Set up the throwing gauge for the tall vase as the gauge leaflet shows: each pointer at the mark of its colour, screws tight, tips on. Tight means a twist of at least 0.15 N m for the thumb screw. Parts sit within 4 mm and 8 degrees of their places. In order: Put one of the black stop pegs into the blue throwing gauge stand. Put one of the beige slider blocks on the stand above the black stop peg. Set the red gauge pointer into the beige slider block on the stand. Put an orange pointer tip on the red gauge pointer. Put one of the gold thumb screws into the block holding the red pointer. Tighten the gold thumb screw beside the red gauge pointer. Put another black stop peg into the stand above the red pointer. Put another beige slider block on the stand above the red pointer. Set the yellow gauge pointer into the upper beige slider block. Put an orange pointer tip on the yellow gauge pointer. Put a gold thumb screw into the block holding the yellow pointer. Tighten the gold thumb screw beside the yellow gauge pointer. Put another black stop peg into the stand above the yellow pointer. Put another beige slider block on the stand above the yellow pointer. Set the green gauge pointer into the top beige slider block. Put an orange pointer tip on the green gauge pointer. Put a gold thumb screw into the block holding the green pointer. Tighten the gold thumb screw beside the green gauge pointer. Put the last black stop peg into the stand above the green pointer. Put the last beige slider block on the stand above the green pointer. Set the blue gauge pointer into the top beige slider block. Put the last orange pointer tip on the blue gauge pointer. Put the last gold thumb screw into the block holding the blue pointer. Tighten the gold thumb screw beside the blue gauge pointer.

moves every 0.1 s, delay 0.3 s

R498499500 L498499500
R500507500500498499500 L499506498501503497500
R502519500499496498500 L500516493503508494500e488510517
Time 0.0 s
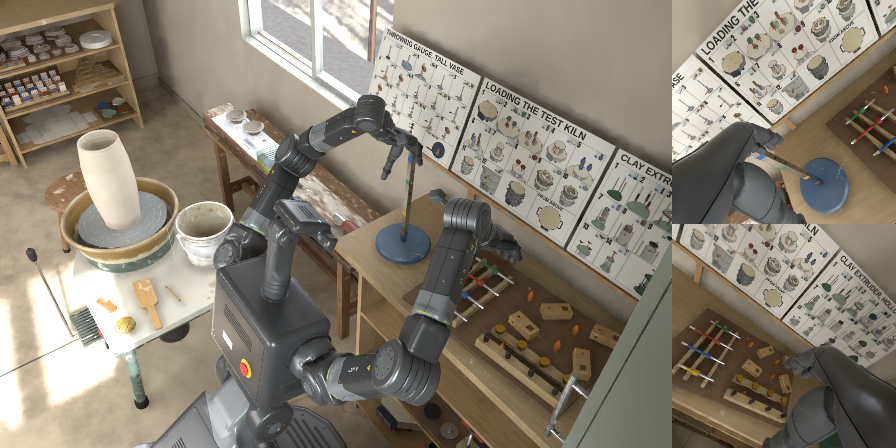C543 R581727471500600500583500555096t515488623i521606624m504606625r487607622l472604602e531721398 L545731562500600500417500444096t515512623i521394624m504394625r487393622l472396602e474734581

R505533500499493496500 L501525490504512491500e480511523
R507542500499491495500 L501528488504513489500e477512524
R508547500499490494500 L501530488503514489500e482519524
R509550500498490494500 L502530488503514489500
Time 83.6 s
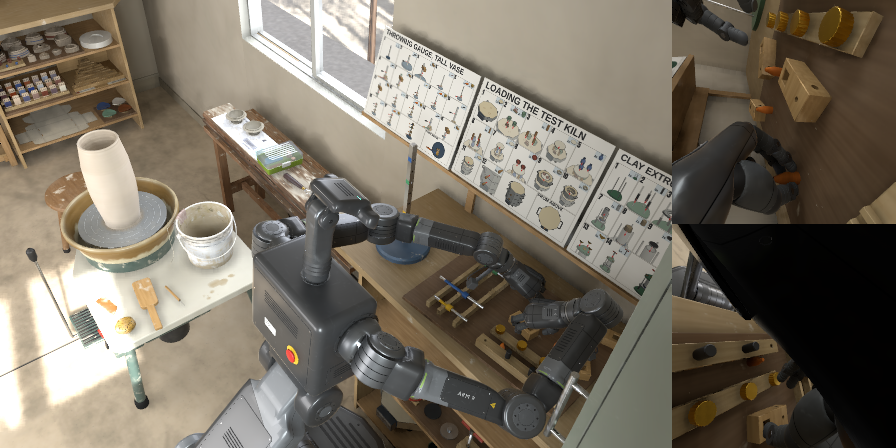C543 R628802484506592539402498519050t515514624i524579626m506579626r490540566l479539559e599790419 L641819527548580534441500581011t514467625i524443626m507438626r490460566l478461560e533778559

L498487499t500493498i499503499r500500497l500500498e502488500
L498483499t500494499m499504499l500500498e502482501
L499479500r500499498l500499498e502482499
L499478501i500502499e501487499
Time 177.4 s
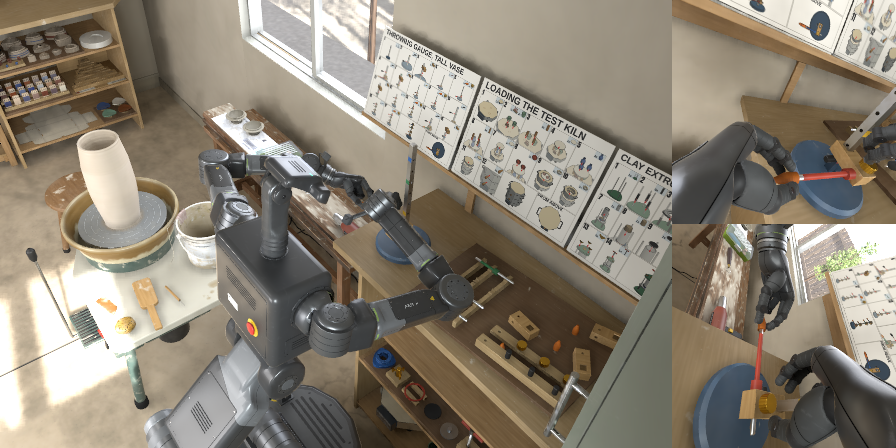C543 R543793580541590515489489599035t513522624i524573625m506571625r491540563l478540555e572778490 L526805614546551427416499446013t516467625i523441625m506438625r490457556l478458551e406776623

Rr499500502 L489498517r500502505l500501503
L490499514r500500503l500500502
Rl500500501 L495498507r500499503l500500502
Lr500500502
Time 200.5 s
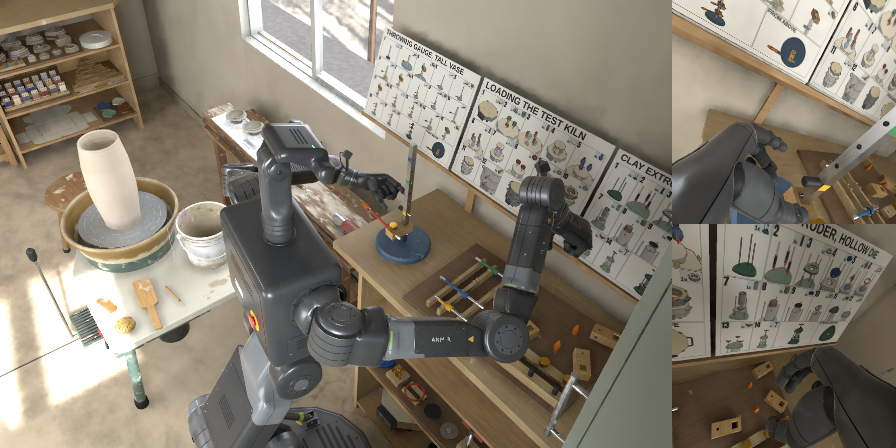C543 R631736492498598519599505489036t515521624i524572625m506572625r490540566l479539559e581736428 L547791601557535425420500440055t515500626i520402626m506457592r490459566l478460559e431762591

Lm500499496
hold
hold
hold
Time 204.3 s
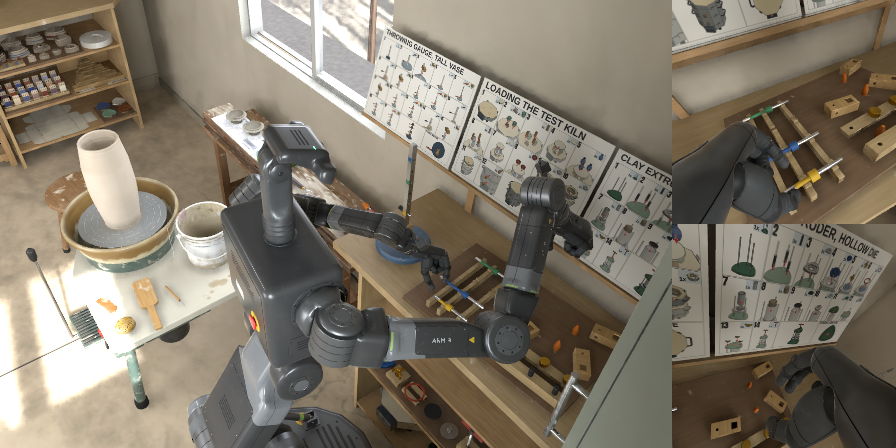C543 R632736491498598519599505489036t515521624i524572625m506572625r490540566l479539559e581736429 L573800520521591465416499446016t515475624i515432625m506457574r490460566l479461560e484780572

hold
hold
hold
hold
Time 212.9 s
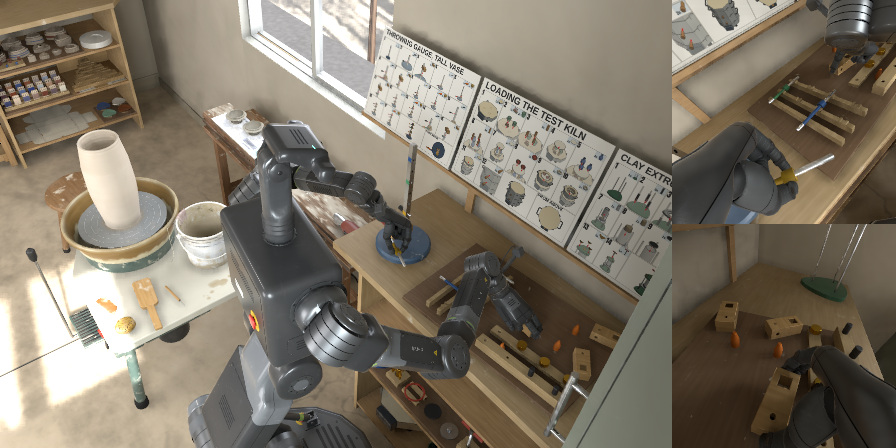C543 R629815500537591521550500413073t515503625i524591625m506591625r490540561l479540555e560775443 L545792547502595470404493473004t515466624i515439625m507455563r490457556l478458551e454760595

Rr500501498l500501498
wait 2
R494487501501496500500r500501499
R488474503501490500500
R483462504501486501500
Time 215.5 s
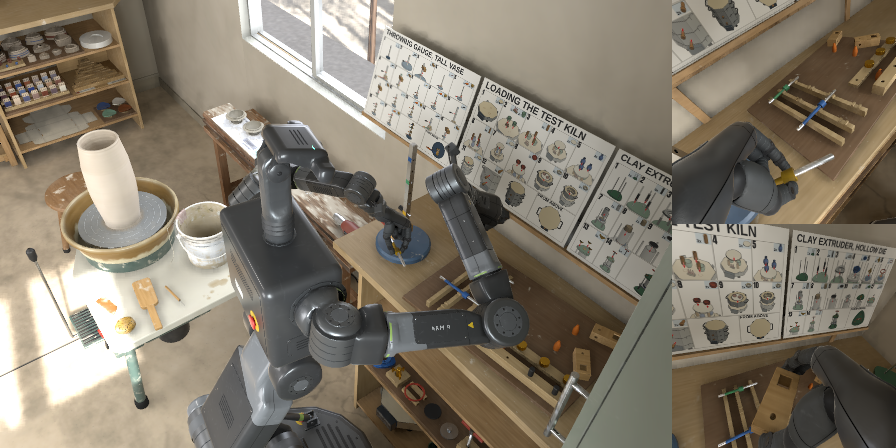C543 R586732515501591542600501495073t515503625i523591625m506591625r490542556l478542551e581731432 L545792547502595470404493473004t515466624i515439625m507455563r490457556l478458551e454760595

B501501504
B503505517
B507510533
Rt500522499m500488499r500501500 B510515548
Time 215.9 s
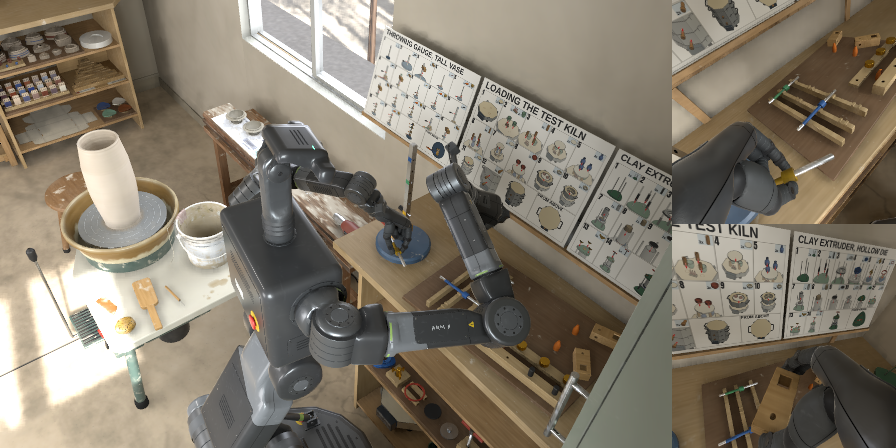C543 R586732515501591542600501496073t515503625i523591625m506591625r490542556l478542551e581730432 L545792547502595470404493473004t515466624i515439625m507455563r490457556l478458551e454760595

B511518559
B512520565
R497499500500500500500 B512520564
R498498497 B511519560
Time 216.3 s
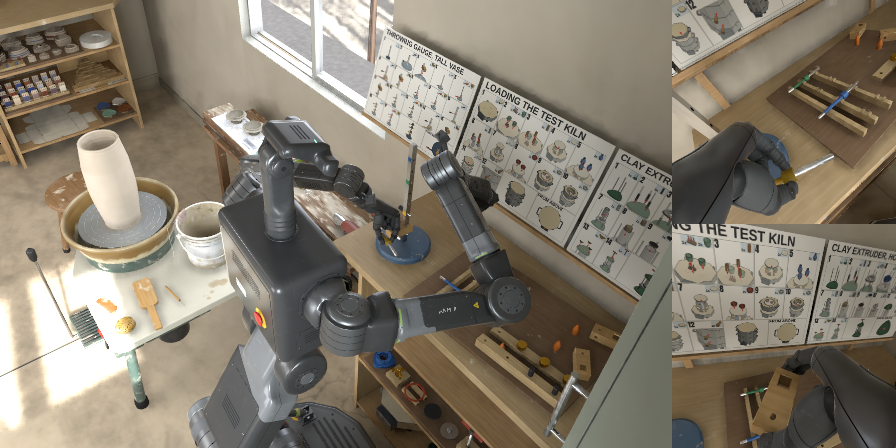C543 R581732532496591542600501507073t515503625i524591625m506591625r490543556l478542551e585730447 L536791560505595471408493462004t515466624i515439625m507455563r490457556l478458551e443760598

B509515549
B507510534
B503505517
hold
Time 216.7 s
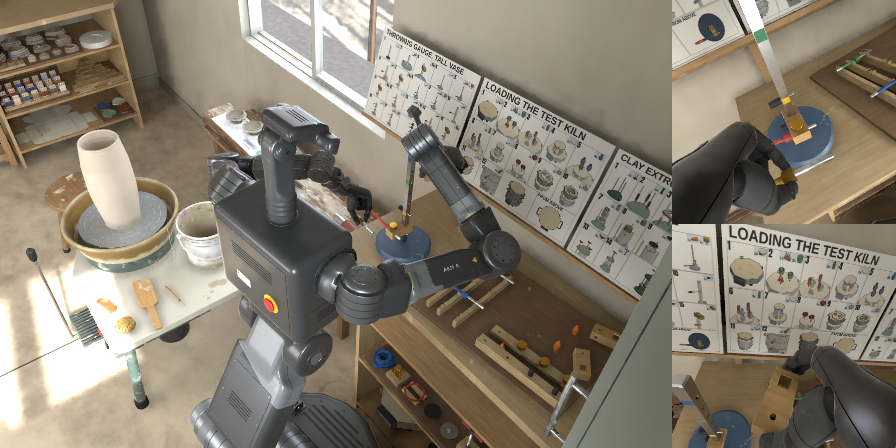C543 R569732560489591540597501524073t515503625i524591625m506591625r490543556l478542551e588730479 L520792579510595471415493447004t515466624i515439625m507455563r490457556l478458551e419760599

hold
hold
L499500501
hold
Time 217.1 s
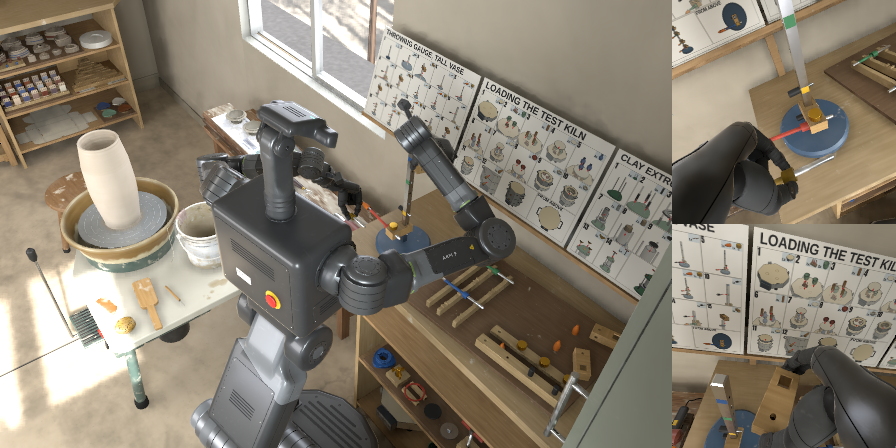C543 R564732568486591540595501530073t515503625i524591625m506591625r490543556l478542551e588731489 L514792584512595472419493442004t515466624i515439625m507455563r490457556l478458551e412760599

hold
hold
hold
R497488499500497500500e501488500
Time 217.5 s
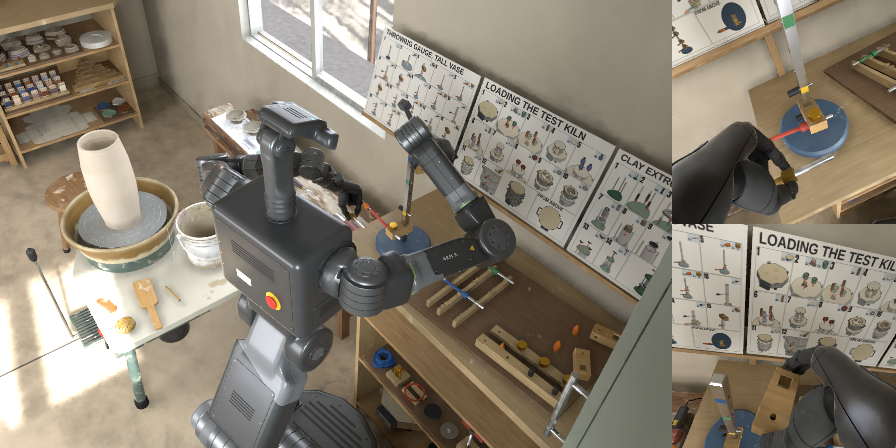C543 R564732568486591540595501530073t515503625i524591625m506591625r490543556l478542551e588730489 L514792585512595472419493442004t515466624i515439625m507455563r490457556l478458551e412760599

R493477503500495500500e502474499
R489467509501492499500e499463501 Le500498500
R485465514501490499500e497459502
R481471521500490500500e492464508
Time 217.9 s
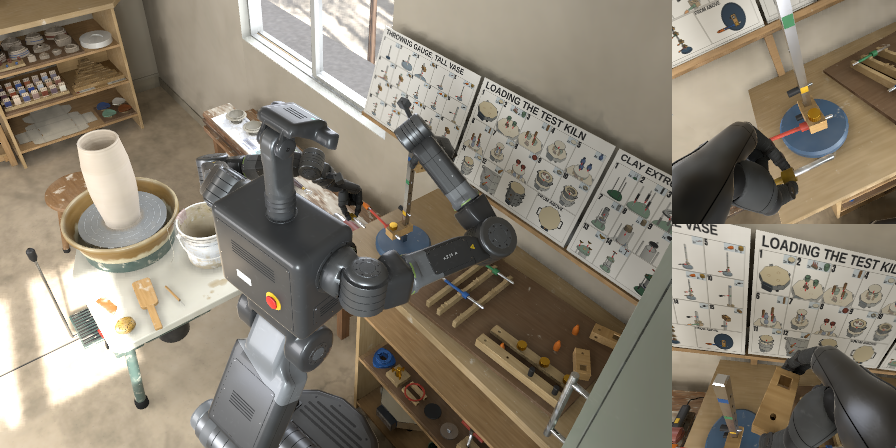C543 R563729569485591539595501533073t515503625i524591625m506591625r490543556l478542551e588729489 L514792584512595472419493442004t515466624i515439625m507455563r490457556l478458551e412760599

R480479526500491500500e487476516
R482493524500492500500
R488504518500493500500
R494511509
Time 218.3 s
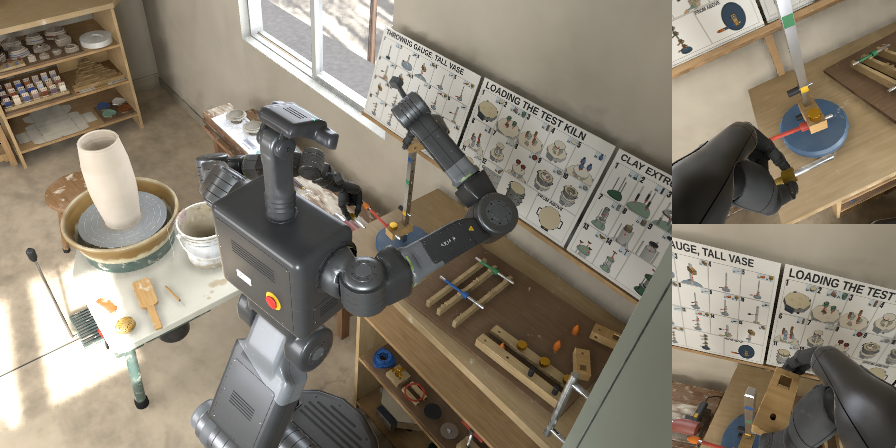C543 R558718575482591538590500543073t515503625i524591625m506591625r490543556l478542551e586713491 L514792584512595472419493442004t515466624i515439625m507455563r490457556l478458551e412760599

R499513502501498500500
R500508498
R500502497
hold
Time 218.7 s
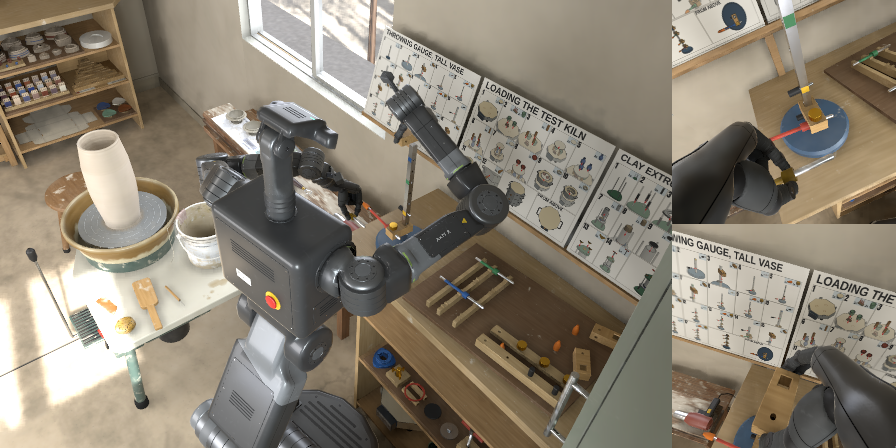C543 R552720584478591535586501552073t515503625i524591625m506591625r490543556l478542551e582712497 L514792585512595472419493442004t515466624i515439625m507455563r490457556l478458551e412760599

hold
hold
R500501499
R499503499
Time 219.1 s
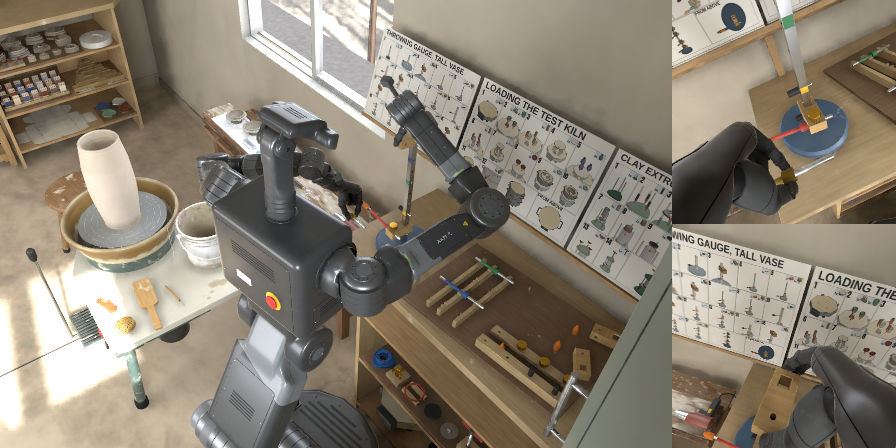C543 R552721583478591535585500552073t515503625i524591625m506591625r490543556l478542551e583714496 L514792584512595472419493442004t515466624i515439625m507455563r490457556l478458551e412760599

R498504499
R498503499500501501500
R499503499
R500502499t502521499
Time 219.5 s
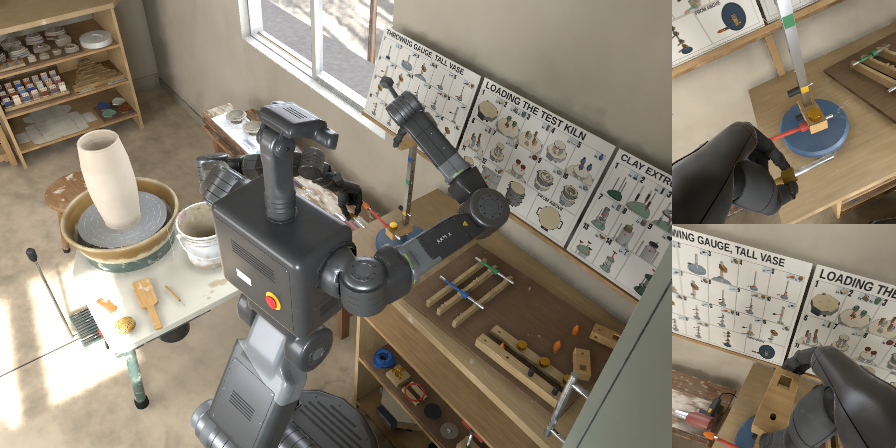C543 R552722584478591535585500552073t515503625i524591625m506591625r490543556l478542551e583715496 L514792585512595472419493442004t515466624i515439625m507455563r490457556l478458551e412760599

R500502498
R501501498
R501501498
R500502498
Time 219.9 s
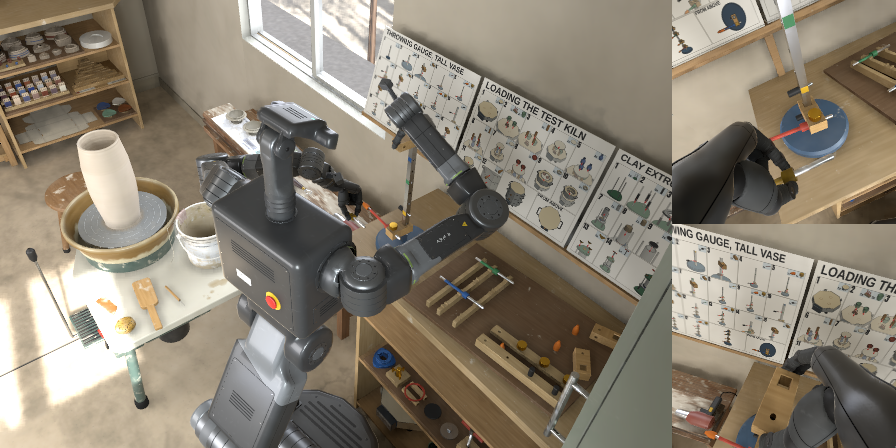C543 R551724584478591535586501551073t515503625i524591625m506591625r490543556l478542551e583716497 L514792585512595472419493442004t515466624i515439625m507455563r490457556l478458551e412760599

R500504498 L500499499
R500506498
R500504498
hold
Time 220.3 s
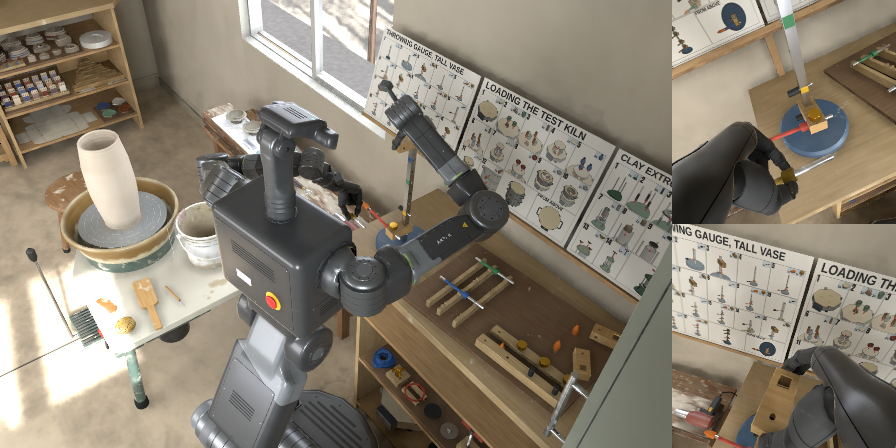C543 R551725584478591535586501551073t516503625i523591625m506591625r490543556l478542551e583716497 L514792585512595472419493442004t515466624i515439625m507455563r490457556l478458551e412760599

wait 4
R499498498
hold
hold
R499511498
R499525498t500522499m500489499
R499538498e505522494
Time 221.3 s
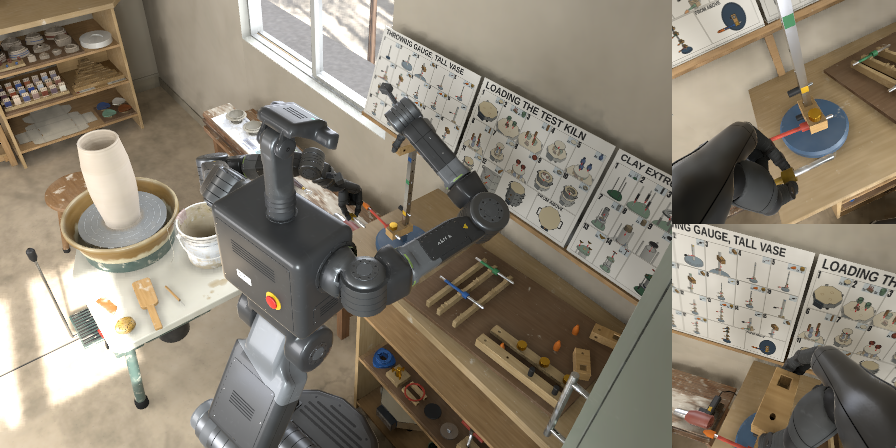C543 R551727584478591535586501551073t516503625i523591625m506591625r490543556l478542551e583718496 L514792585512595472419493442004t515466624i515439625m507455563r490457556l478458551e412760599

R499543498e506523491
R499546498
R499545498
R499547498
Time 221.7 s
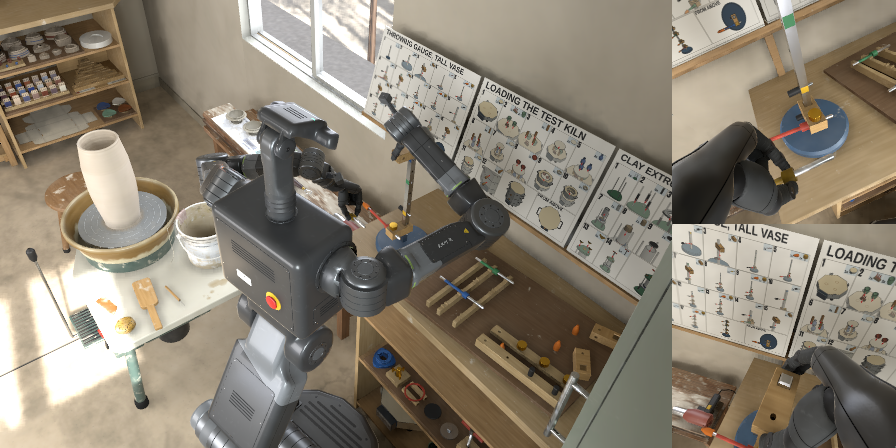C543 R551735584478591536586501551073t515503625i523591625m506591625r490543556l478542551e585723495 L514792585512595472419493442004t515466624i515439625m507455563r490457556l478458551e412760599

R499545498
R499545498
R499545498e500523492
R499544498e499521493
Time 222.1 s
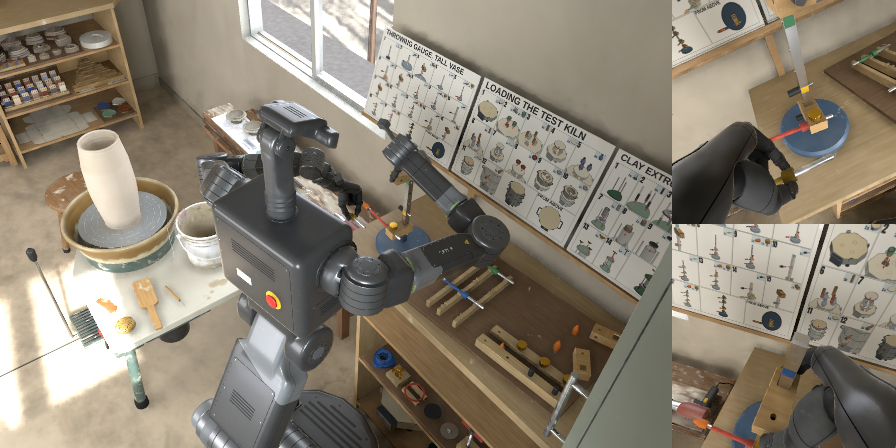C543 R551752584478591536586501551073t515503625i524591625m506591625r490543556l478542551e586734492 L514792585512595472419493442004t515466624i515439625m507455563r490457556l478458551e412759599

R499542499e498521494
R499534499
R499525498
R499516498
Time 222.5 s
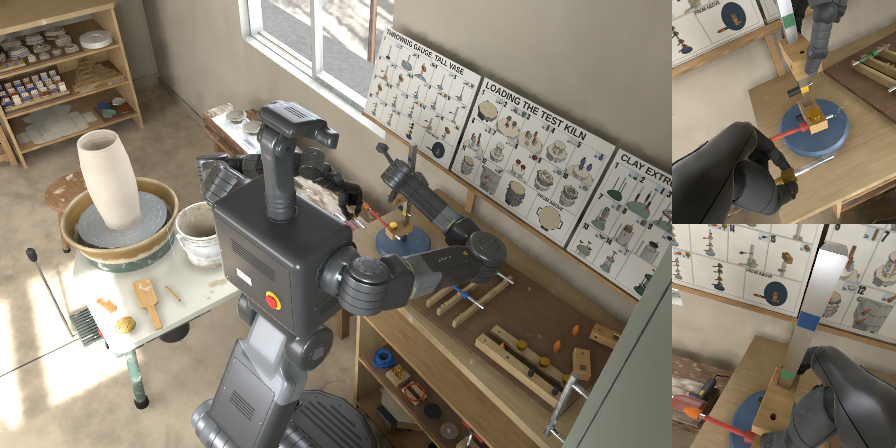C543 R551773584478591536586501551073t515504625i524591625m506591625r490543556l478542551e585743489 L514792585512595472419493442004t515466624i515439625m507455563r490457556l478458551e412760599

R499511499
R499505499t502521499
hold
hold
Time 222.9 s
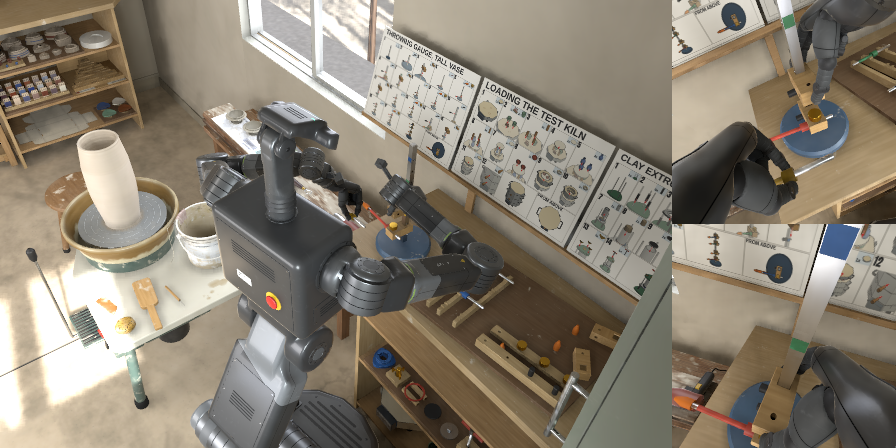C543 R551785584478591536586501551073t515504625i524591625m506591625r490543556l478542551e584750488 L514792585512595472419493442004t515466624i515439625m507455563r490457556l478458551e412760599

R499501499t501516500i499491501m500491500 L505496510501501500500
R499501499500500500500t500505500i500497500m500497500 L510493521501502499500
Rt500499500i500501500m500501500 L516490532502504498500
Rt500499500i500501500m500501500 L519490536502504498500t501487496i503515495
